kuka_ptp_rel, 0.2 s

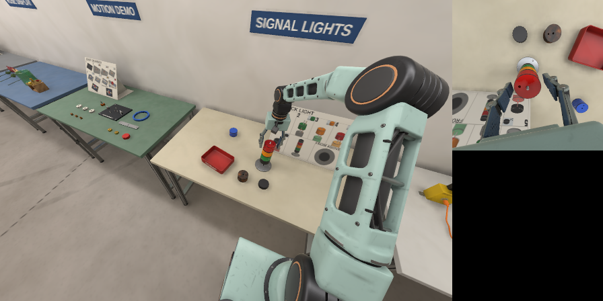R joints 3 46 30 84 -25 56 17, 578 157 186, 0 0 -100, -27 96 0, 78. Torso joints 429. Base. Camera -7 165 762, 60 25 -76, 38 -93 0

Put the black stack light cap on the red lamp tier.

PTP_REL {A1 0.37, A2 -2.05, A3 0.67, A4 -0.90, A5 1.20, A6 2.78, A7 -0.84}
